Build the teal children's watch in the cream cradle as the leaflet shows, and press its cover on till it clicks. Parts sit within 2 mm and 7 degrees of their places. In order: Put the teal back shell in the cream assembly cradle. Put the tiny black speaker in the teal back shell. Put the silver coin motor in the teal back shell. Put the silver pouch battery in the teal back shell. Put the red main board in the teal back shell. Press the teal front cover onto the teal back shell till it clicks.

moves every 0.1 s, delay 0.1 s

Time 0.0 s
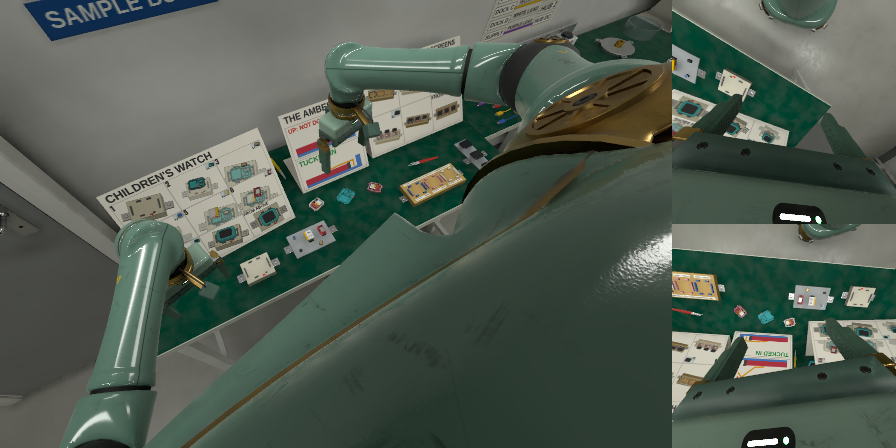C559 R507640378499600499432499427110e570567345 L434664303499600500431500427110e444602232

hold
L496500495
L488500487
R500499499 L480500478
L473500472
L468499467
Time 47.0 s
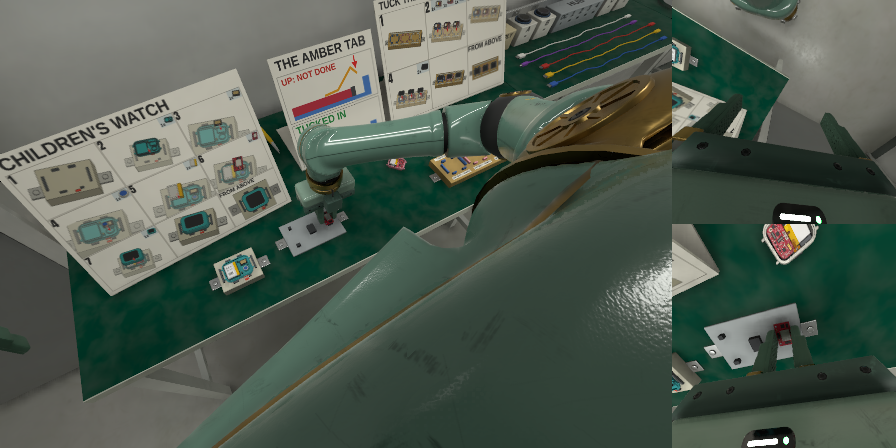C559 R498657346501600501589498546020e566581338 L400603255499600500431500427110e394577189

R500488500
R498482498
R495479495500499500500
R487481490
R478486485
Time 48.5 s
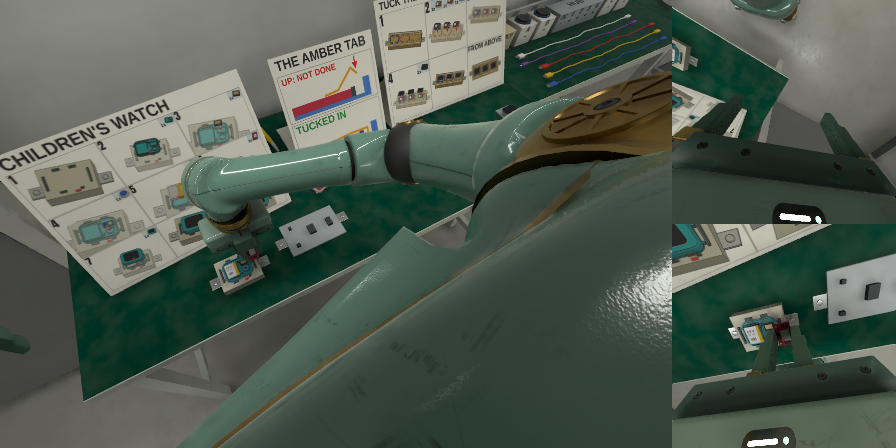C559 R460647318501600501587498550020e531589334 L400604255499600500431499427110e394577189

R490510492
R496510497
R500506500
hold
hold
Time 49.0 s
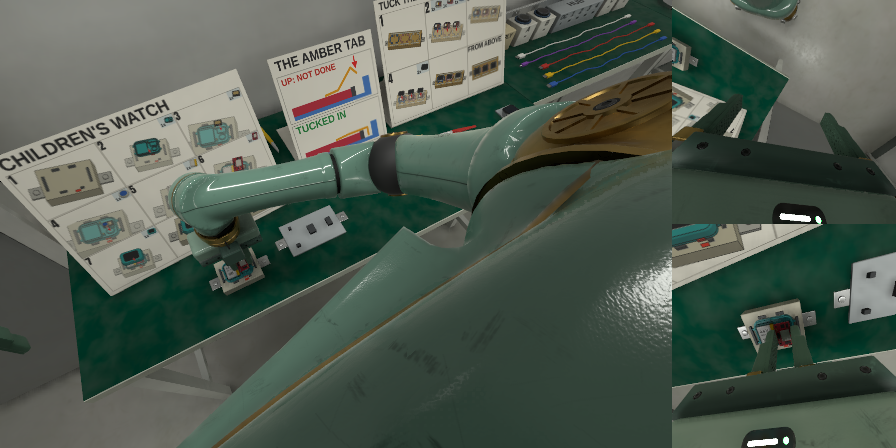C559 R456651315501600501587499550020e526592330 L400604255499600500431500427110e394577189

hold
R500502499
R500504498
hold
hold
hold
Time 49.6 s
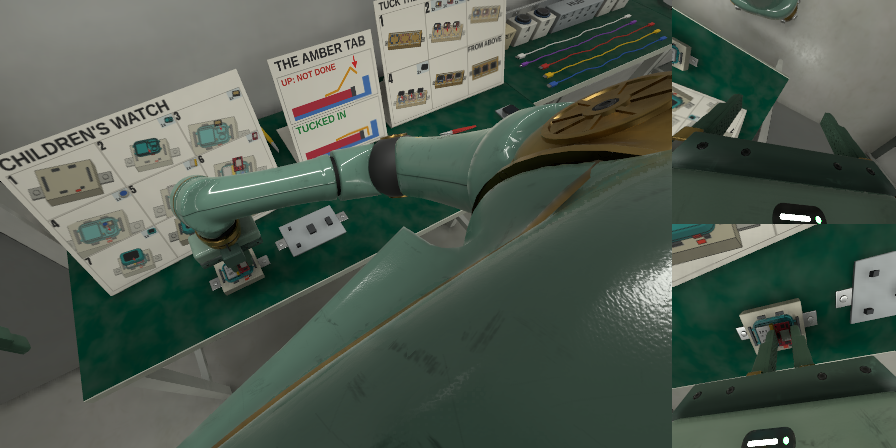C559 R456652315501600501587499550020e526592329 L400604255499600500431500427110e394577189

R501500500
hold
R500501500
R500501500
R500502500
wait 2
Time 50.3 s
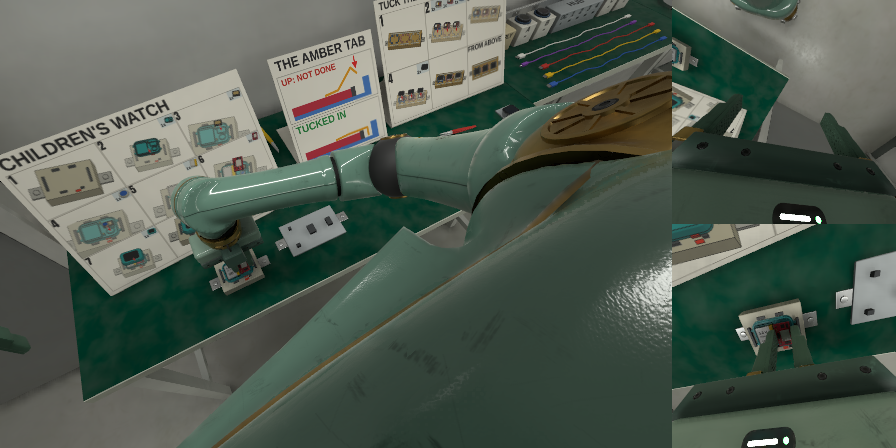C559 R456653315501600501587499550020e526592329 L400604255499600500431500427110e394577189

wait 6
R501499499
hold
R500500499
R500501499
R500502499
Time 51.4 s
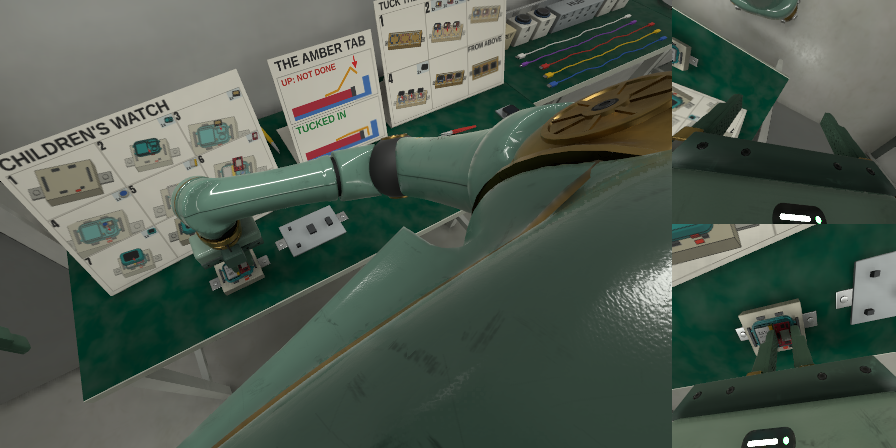C559 R456653315501600501587499549020e526592329 L400604255499600500431500427110e394577189

R500500500
hold
hold
R501500499
hold
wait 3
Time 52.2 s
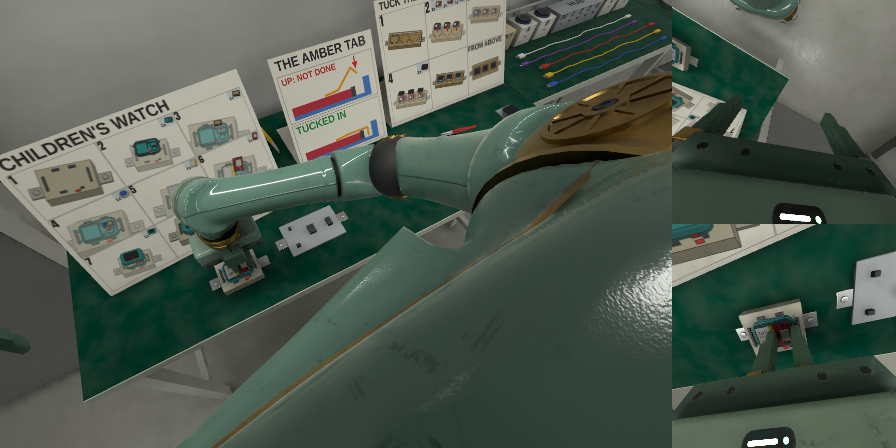C559 R456653315501600501587499549020e526592329 L400604255499600500431500427110e394577189

hold
hold
R501501499
R501502499
hold
R501499499
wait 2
R500500499
hold
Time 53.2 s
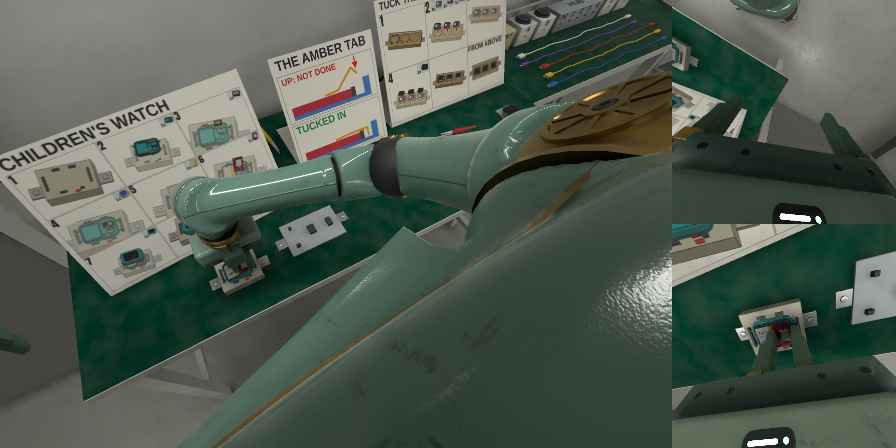C559 R456653315501600501587499550020e526592329 L400604255499600500431500427110e394577189

hold
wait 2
R501500498
hold
R501501498
R500499499
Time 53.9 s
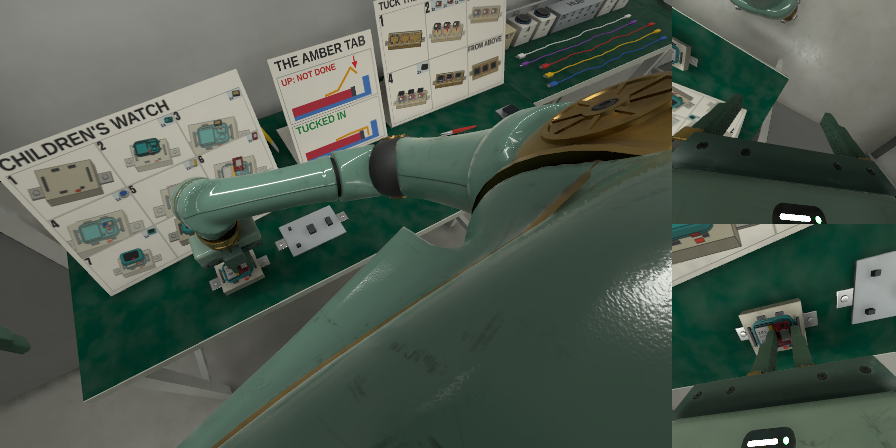C559 R456653314501600501587499549020e526592329 L400604255499600500431500427110e394577189

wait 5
R501500499
hold
hold
R501500499499500500500
R501501499
R501502499
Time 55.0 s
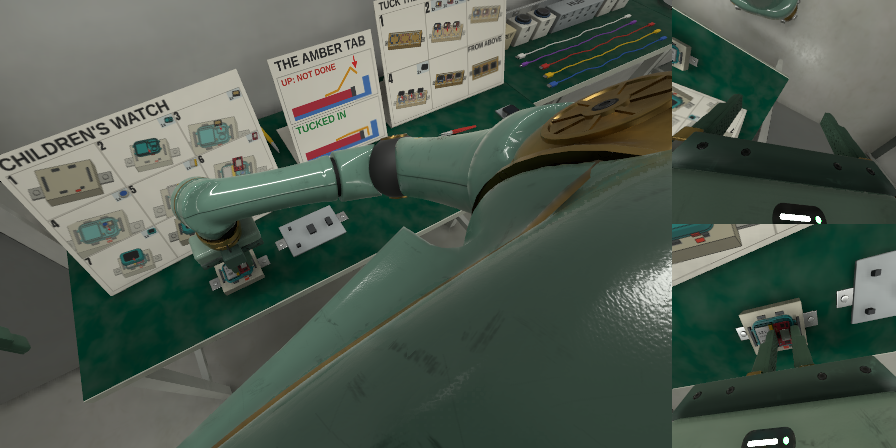C559 R456653314501600501587499549020e526592329 L400604255499600500431500427110e394577189

R501502499
R501499499
hold
hold
hold
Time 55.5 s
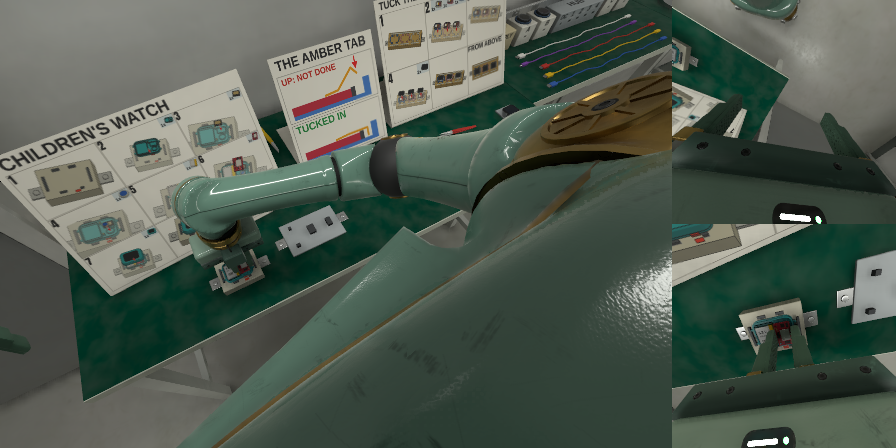C559 R456653314501600500587499549020e526592329 L400604255499600500431500427110e394577189

hold
hold
R501500499500500500515
R501500499500500500508
hold
hold
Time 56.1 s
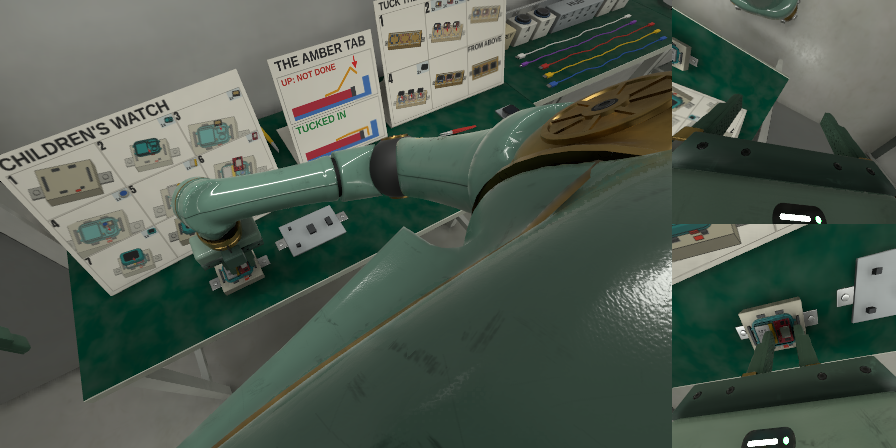C559 R456653314501600500587499549028e526592329 L400604255499600500431500427110e394577189

hold
hold
R501492499
R501483498500501500500
R502474497500509500500
R505468497500518500536
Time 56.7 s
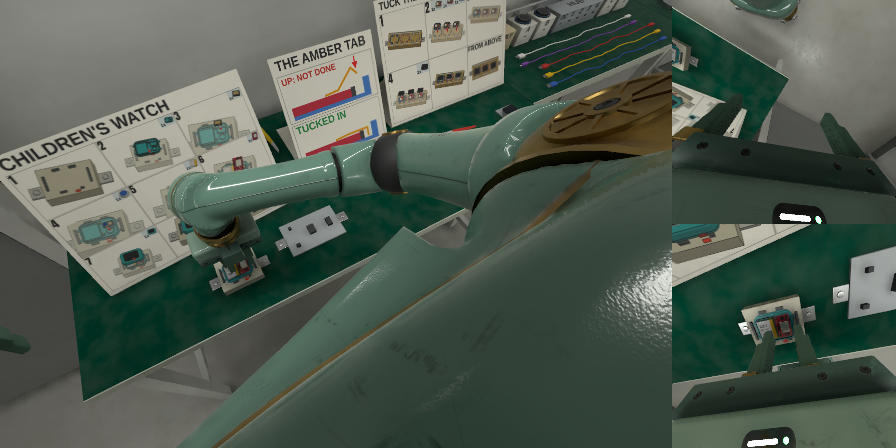C559 R456648314501600500588499548028e526591330 L400604255499600500431500427110e394577189

R509464501500529500500
R514464505500538499500
R519468510499543499500
R523473514499543499500
R526475518500544500500
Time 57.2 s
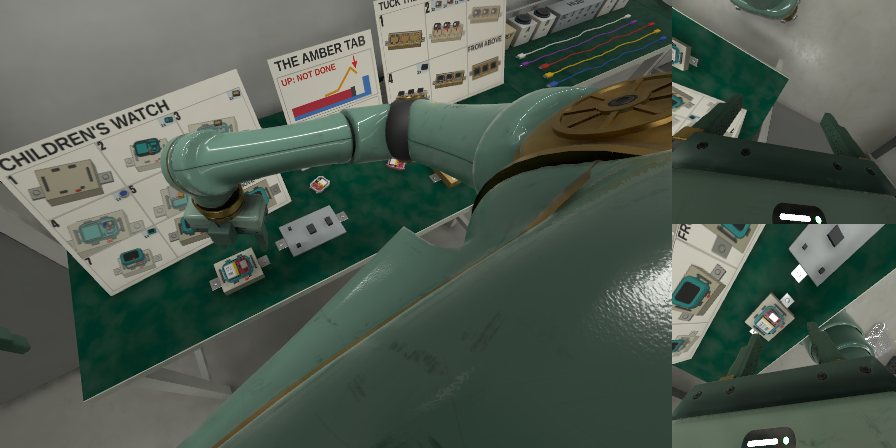C559 R463631316500600500599500489064e530583339 L400604255499600500431500427110e394577189

R527476519500543499500
R528477519499543499500e528479514
R528477520499544499500
R528478520500544500500
R528478519500544500500
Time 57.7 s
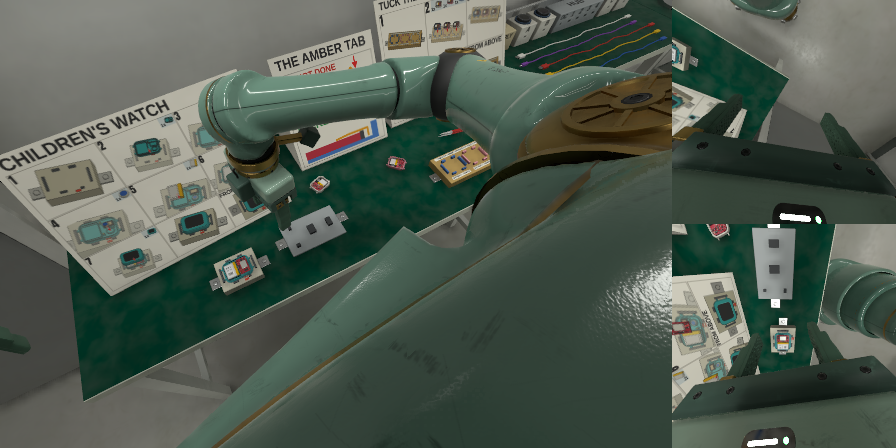C559 R476619326500600499563499422064e544571347 L400604255499600500431500427110e394577189

R528478518499543499500
R528478519499543499500
R527478519500543500500
R527477519500543500500
R527477519500543499500
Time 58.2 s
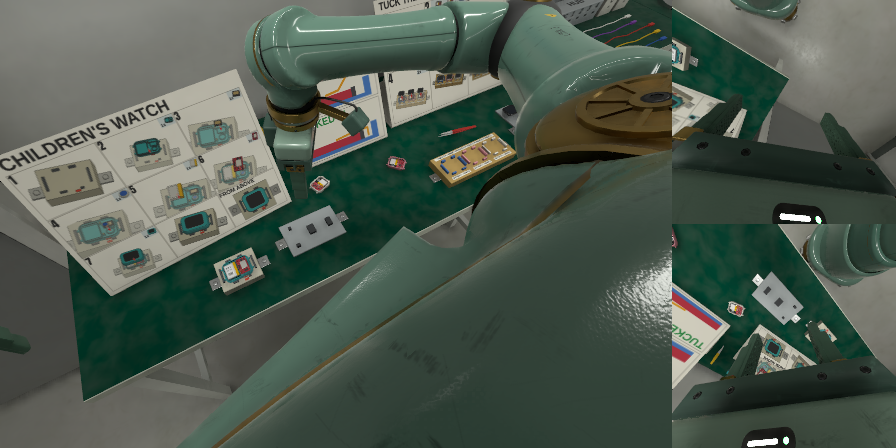C559 R490607337499600500489499401064e560557351 L400604255499600500431500427110e394577189

R527478519499542499500
R527478519500542500500
R527478519500542500500
R527479518500542500500
R527479518500543499500
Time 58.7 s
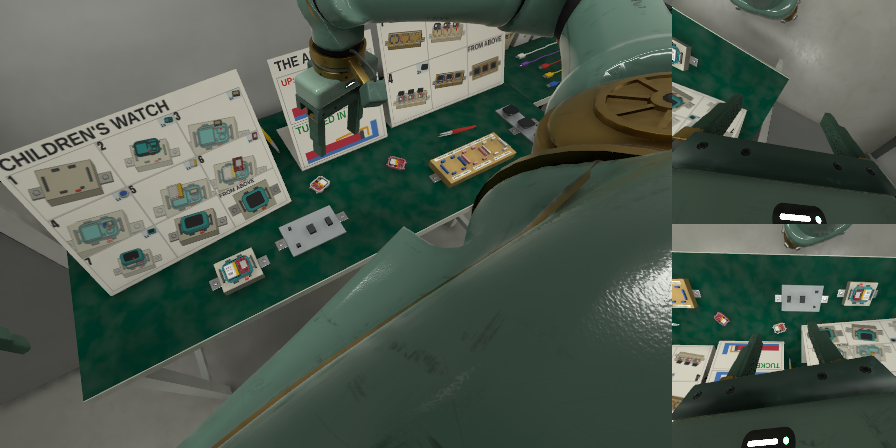C559 R504596347499600499423499437064e576545348 L400604255499600500431500427110e394577189

R527478519500543499500
R527478519500542500500
R527478519500541500500
R525480517500538500500
R521483515500531499500
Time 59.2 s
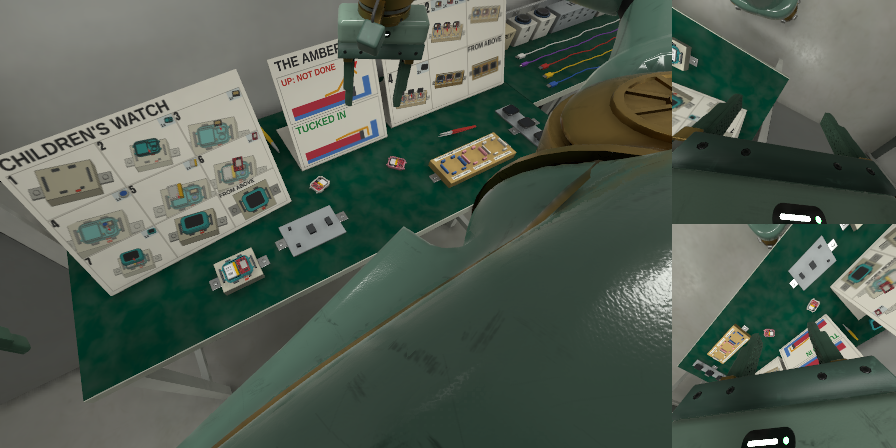C559 R518584358499600500400499508064e588538342 L400604255499600500431500427110e394577189

R516487511500521499500
R509493506500510500500
R503498502500504500500
hold
R500500499
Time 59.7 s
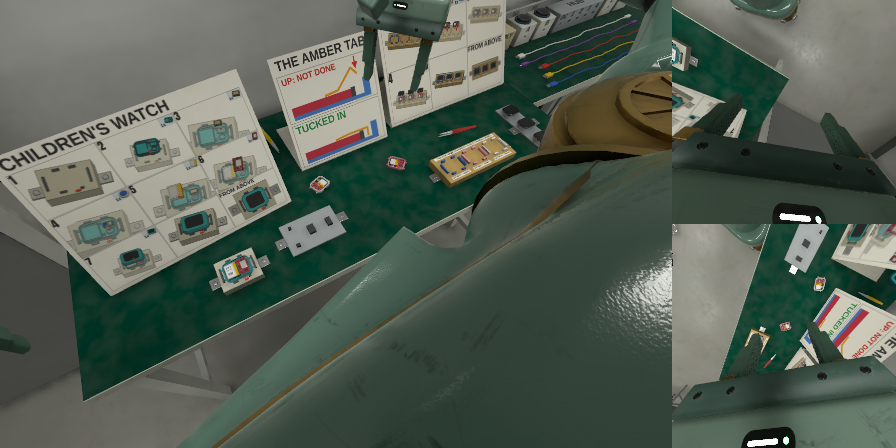C559 R524580362499600500406499535064e592537339 L400604255499600500431500427110e394577189

hold
B500497506
B501491517
B502484529
B503478540
B503473551
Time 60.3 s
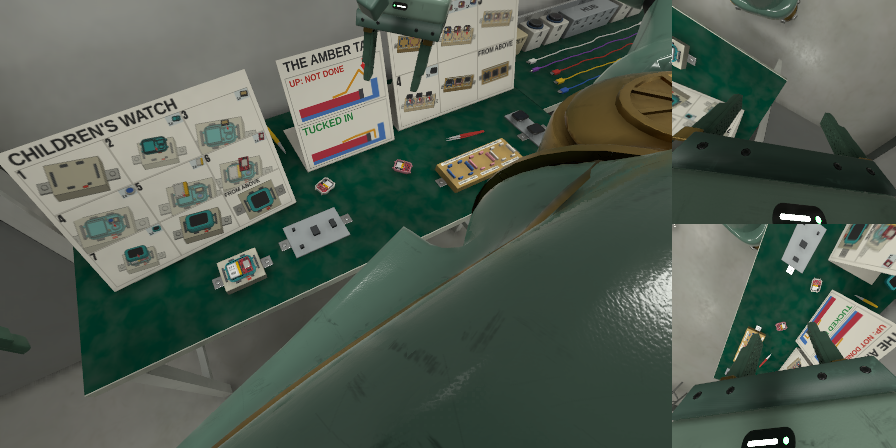C559 R524580362499600500406499534064e592537340 L400604255499600500431500427110e395577190

B504468561
B505464568
B506460573
B507457578
B507457580
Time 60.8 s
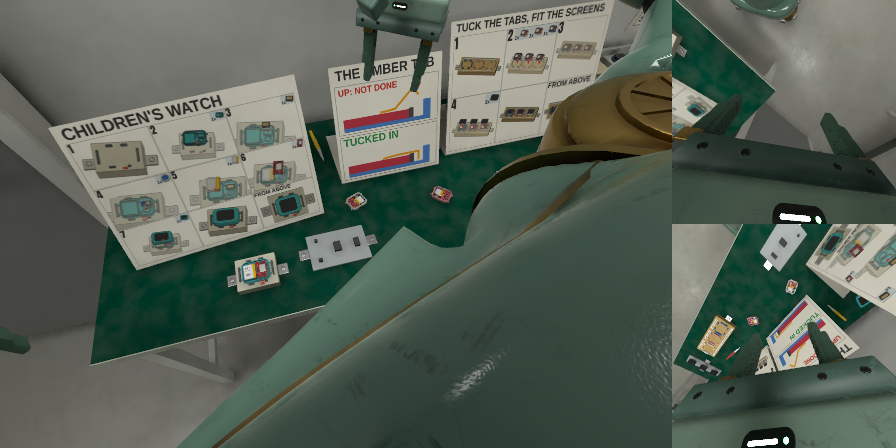C559 R524580362499600500406499534064e590537344 L400604255499600500431500427110e397577188

B507457581
B506458579
B506461574
B505464568
B504467561
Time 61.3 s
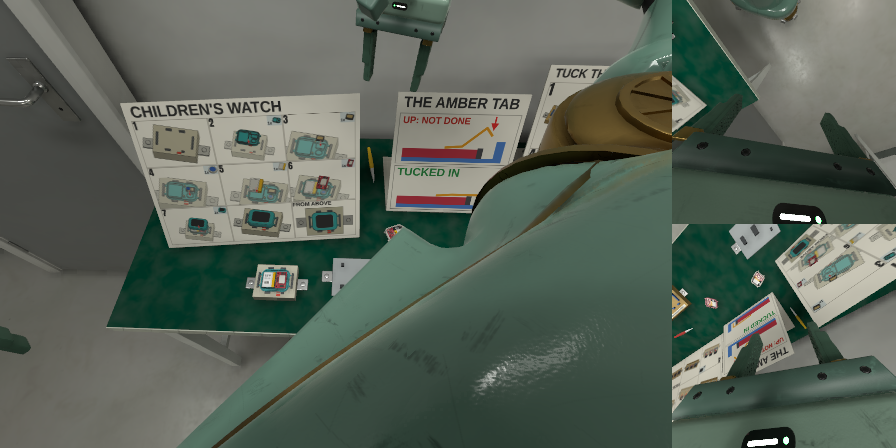C559 R524580362499600500406499534064e592537339 L400604255499600500431500427110e394577189

B503472551
B503478541
B502484530
B501490518
hold
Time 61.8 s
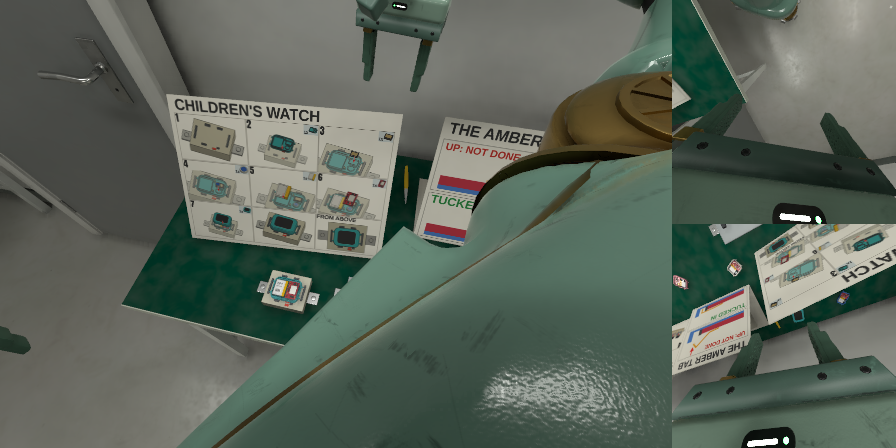C559 R524580361499600500406499534064e592537339 L400604255499600500431500427110e394577189

hold
hold
hold
hold
hold
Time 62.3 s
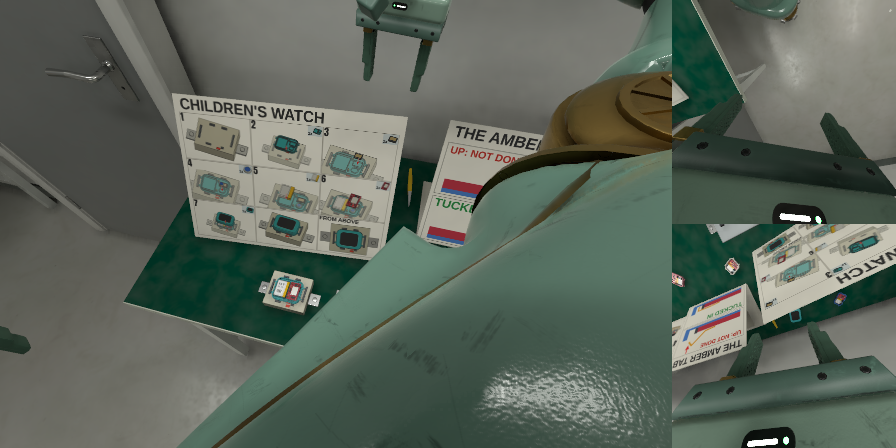C559 R524580362499600500406499534064e592537339 L400604255499600500431500427110e394577189

hold
R501500507
R502502517
R502504526
R502505532
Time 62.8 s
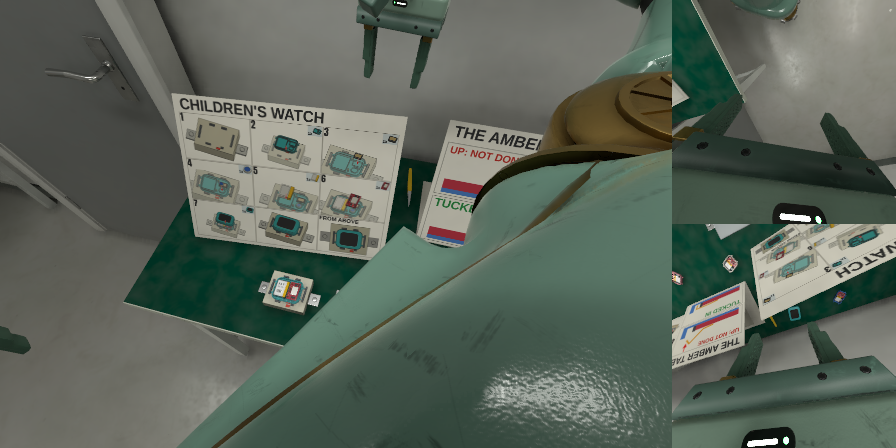C559 R525580365499600500406499534064e592537340 L400604255499600500431500427110e394577189

R503505536
R503506536
R503511531
R502519525
R501527515
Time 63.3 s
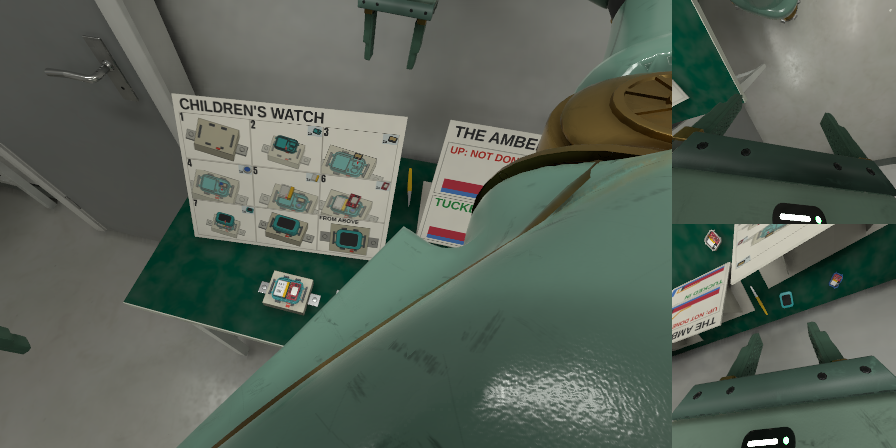C559 R526584382499600499406499534064e586539343 L400604255499600500431500427110e394577189

R501533507
R501536501
R501538499
R500538499
R500538499
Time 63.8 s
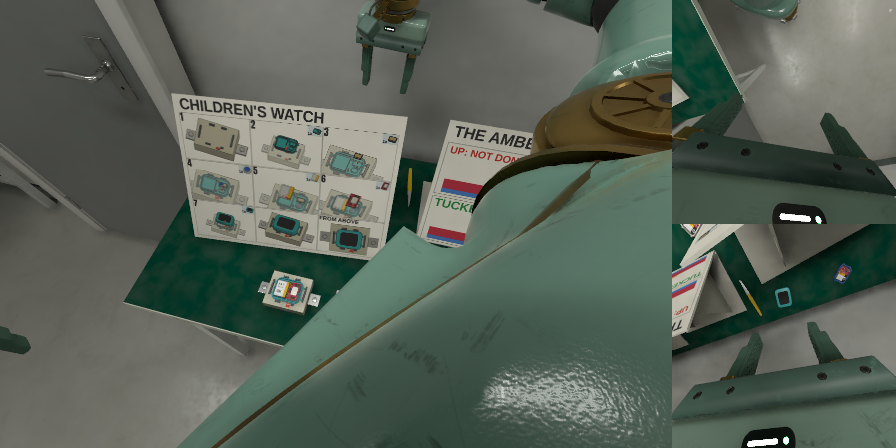C559 R526602386499600500406500534064e585543344 L400604255499600500431500427110e394577189

R500537499
R500538499
R500537499
R500536499
R500537499
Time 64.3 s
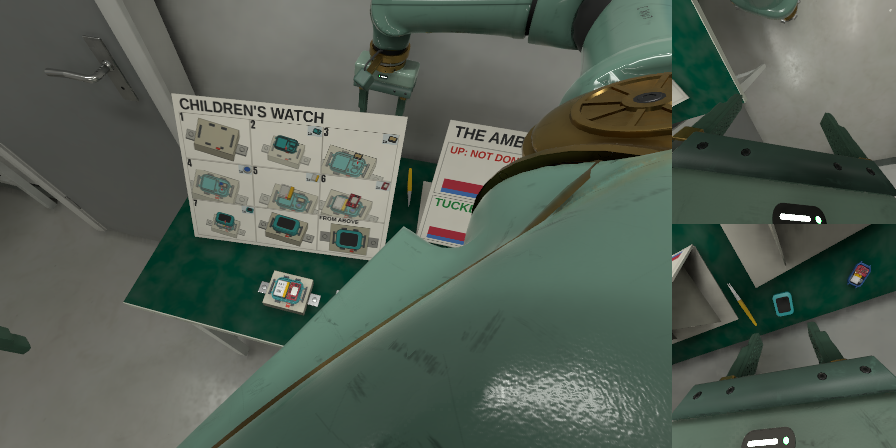C559 R526624386499600500406499534064e582549345 L400604255499600500431500427110e394577189

R500537500
R500537500501501500500
R500536500
R500535500
R500532500e488513502
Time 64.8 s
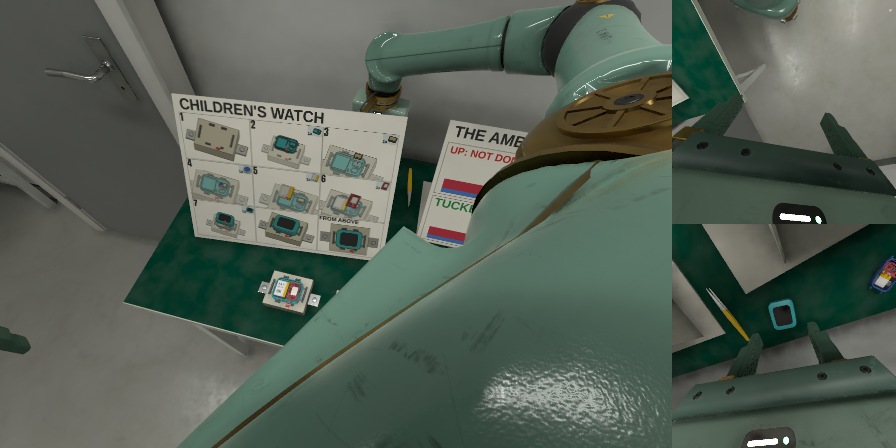C559 R526642386500600500406499535064e578556346 L400604255499600500431500427110e394577189

R500525499e491509501
R500516499
R501508499
hold
hold
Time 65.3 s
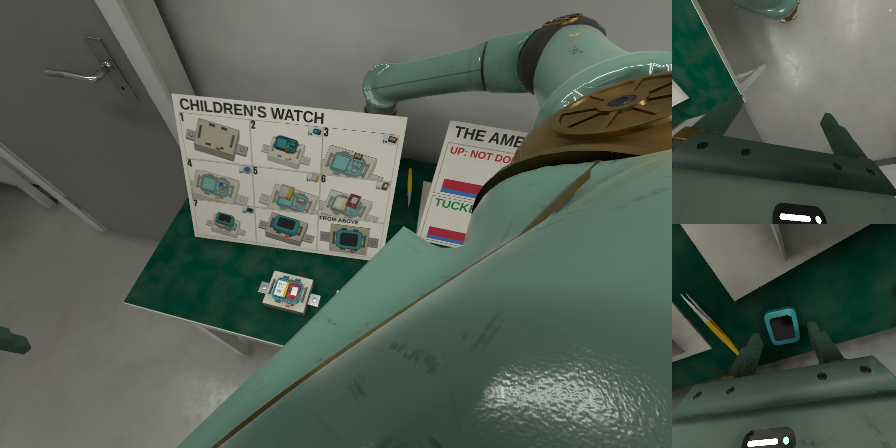C559 R526654386500600500406499535064e573561346 L400604255499600500431500427110e394577189

hold
R501502500
R501505500
R501507499
R501508499
R501508499
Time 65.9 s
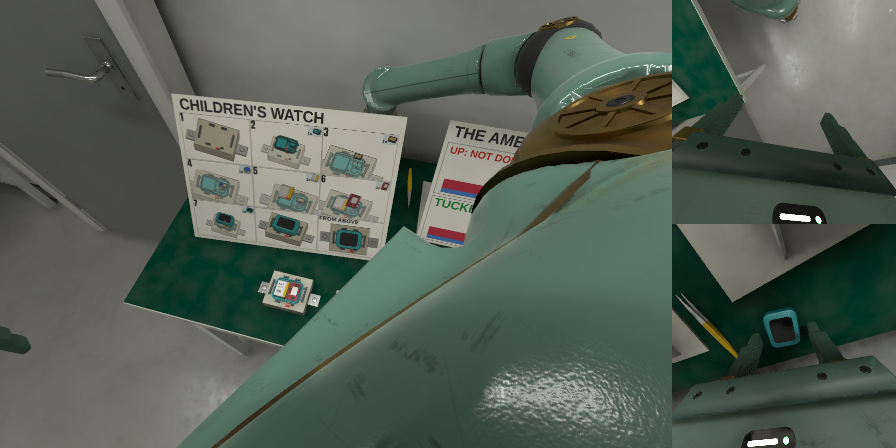C559 R526656386499600501406499535064e573562346 L400604255499600500431500427110e394577189

R501507499
R500505500
R500503500
R500501500
hold
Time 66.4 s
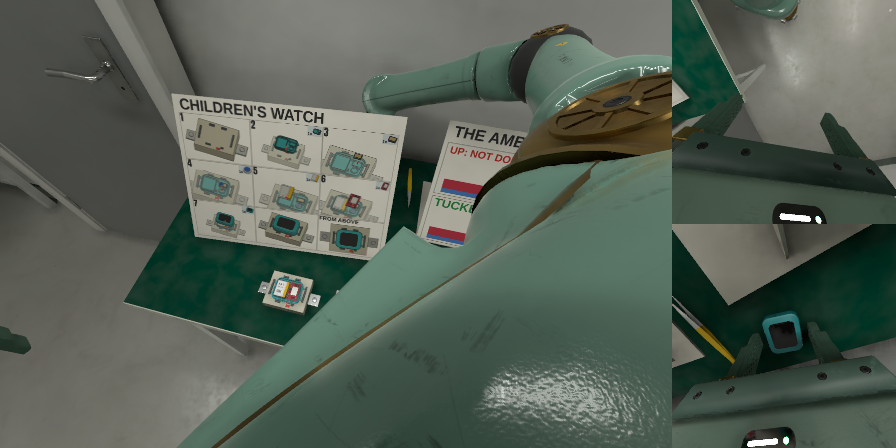C559 R526659386499600501406499535064e572563346 L400604255499600500431500427110e394577189

R500500500500501500473
hold
hold
hold
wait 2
R501494500
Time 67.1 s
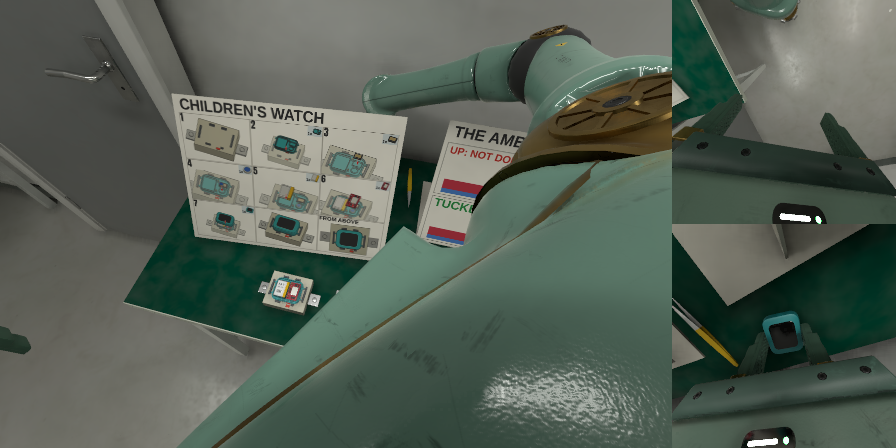C559 R526659386499600501407499536046e571564346 L400604255499600500431500427110e394577189

R501487500
R500479500
R500472499
R501465500
R500459500
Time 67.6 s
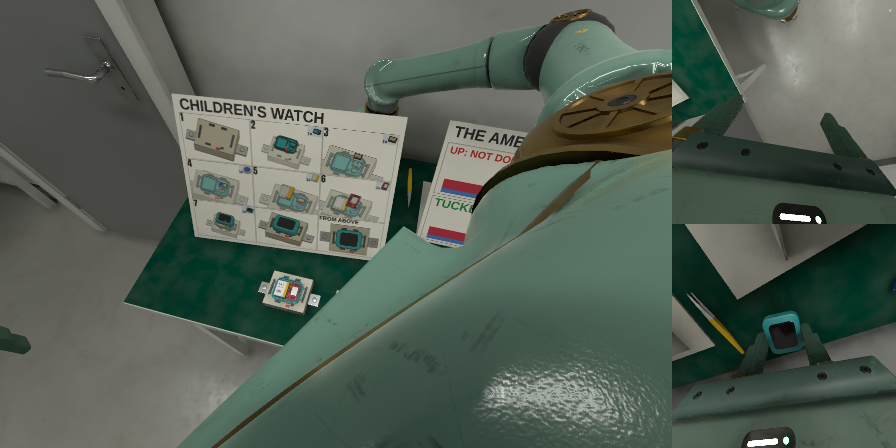C559 R526649386499600501407499536046e575559346 L400604255499600500431500427110e394577189

R500456500
R500454500499500500500
R500454500
R500454500
R500454500
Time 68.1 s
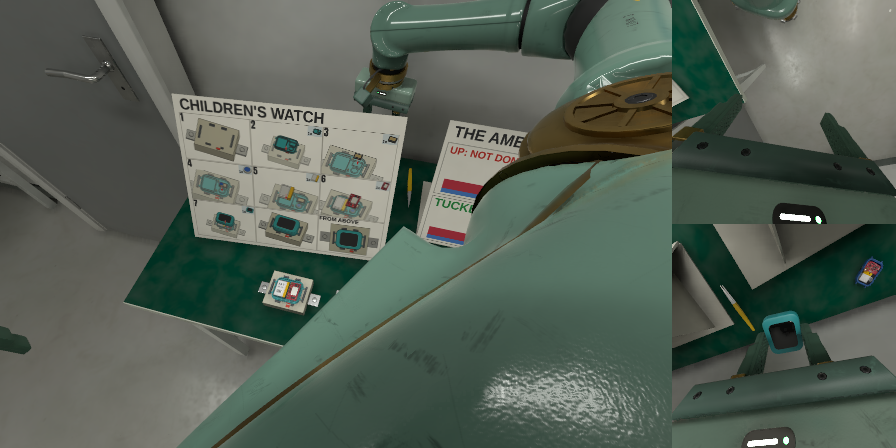C559 R526624386499600501407499536046e583548344 L400604255499600500431500427110e394577189

R500454501
R500455500
R500455500499499500500
R500455499499497500500
R500455498500494500500
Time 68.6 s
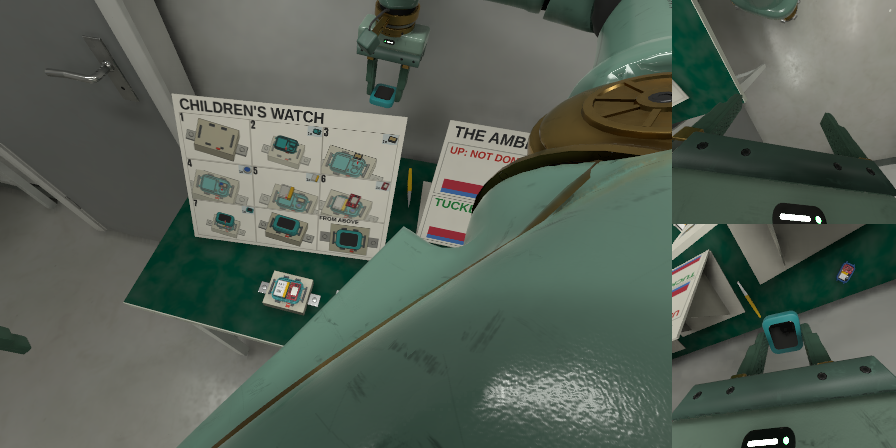C559 R526600386499600500406499534046e585542344 L400604255499600500431500427110e394577189

R496459493500490500500
R491464486500486500500
R485474476499484500500
R480483469499484499500
R477491464499484499500
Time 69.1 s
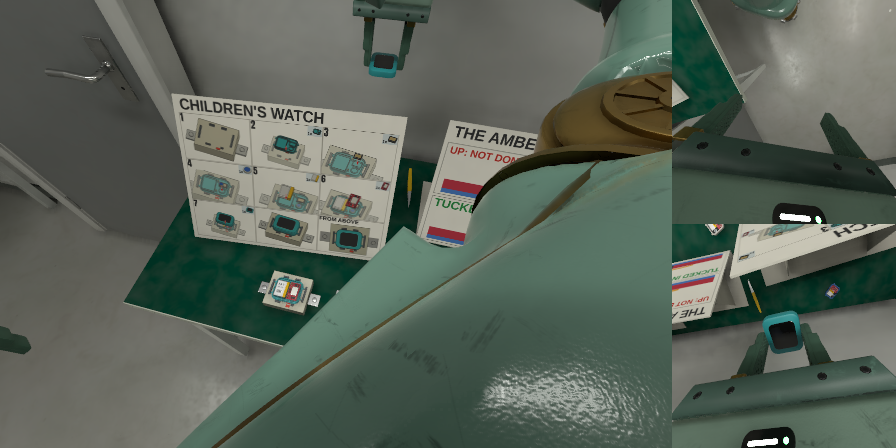C559 R522584379499600500401499514046e585540344 L400604255499600500431500427110e394577189

R476495461500483500500
R475497460499483501500
R475498460499483500500
R476501460499483500500
R476504459499482500500
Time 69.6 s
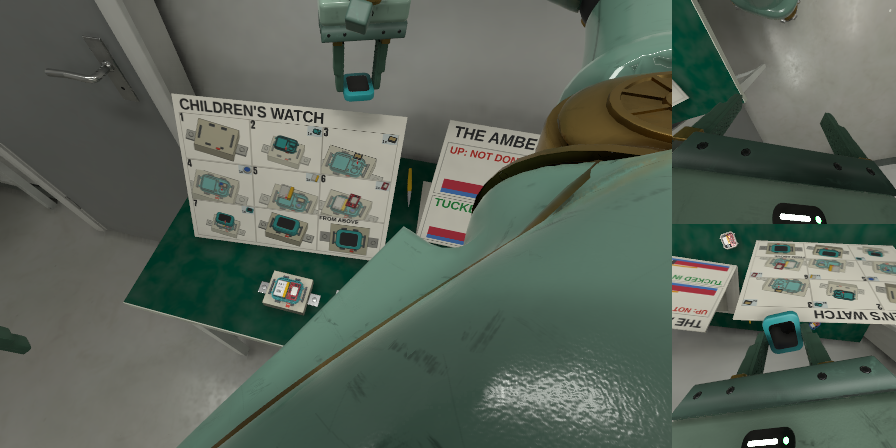C559 R510582359499600501401499484046e581540346 L400604255499600500431499427110e394577189

R477508460499482500500e480503509
R478513462499483500500
R481520465499484501500
R482525466499483501500
R483526467500483500500
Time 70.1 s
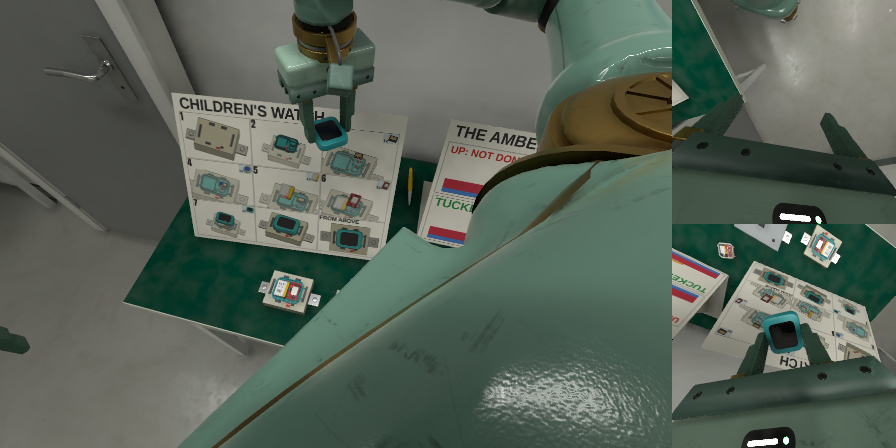C559 R499589339499600500411499454046e571543350 L400603255499600500431500427110e394577189

R482525467500483500500
R482526467500483501500
R483526468500483501500
R484526468500483500500
R484526467500483500500e470527496
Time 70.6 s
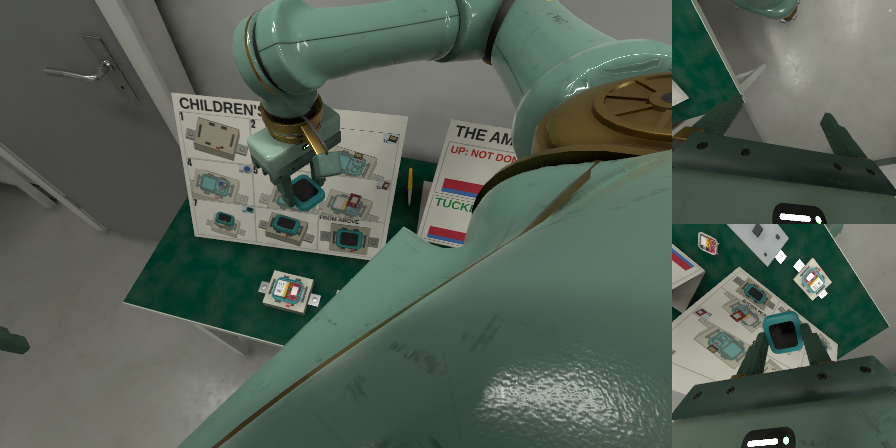C559 R489603322499600500430499429046e556553352 L400603255499600500431499427110e394577189

R483528467500483501500
R483529468500483501500
R485533472500483501500
R488537477499483500500
R493541485499484500500
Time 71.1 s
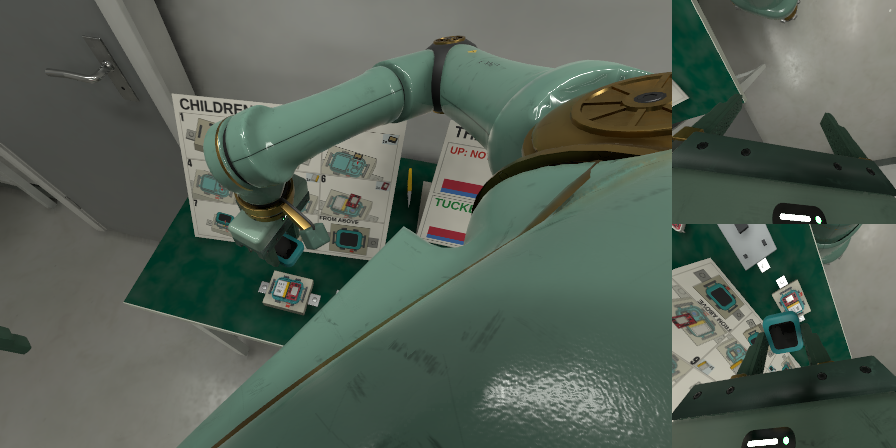C559 R481619306500600499455499411046e541568348 L400604255499600500431500427110e395577189

R496543491500484501500e504534482
R499543496501486501500e509531482
R500541499501490501500e510525484
R501536501500495501500e510518487
R501530501e508514489
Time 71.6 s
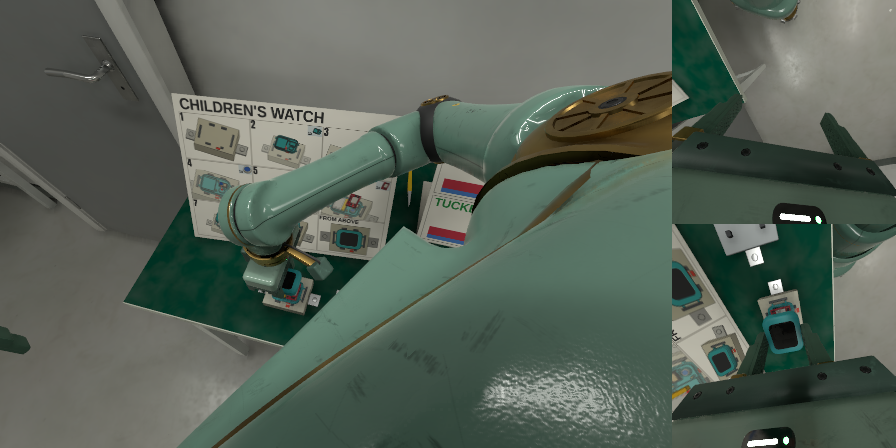C559 R479641302500600499477499403046e541584339 L400604255499600500431500427110e394577189

R501522501
R501514501
hold
R500502501
R500500500
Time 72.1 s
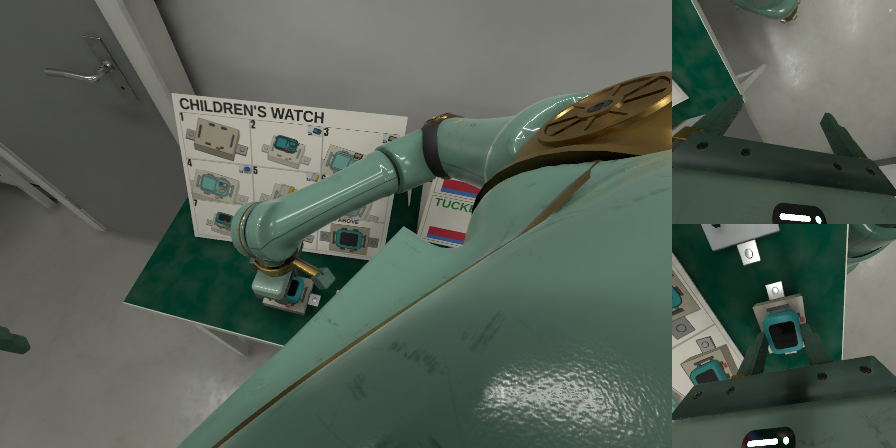C559 R479650302499600499478499403046e544589336 L400604255499600500431500427110e394577189

hold
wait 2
R500502500
R499504501
hold
R500501500
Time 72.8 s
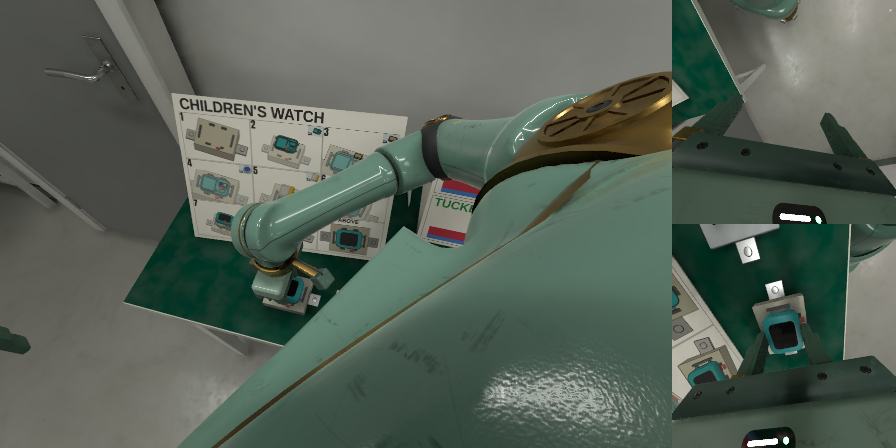C559 R479651302499600499478499403046e544589336 L400604255499600500431500427110e394577189

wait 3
R500501500
R500502500
R500503500
R500504500
R500503500
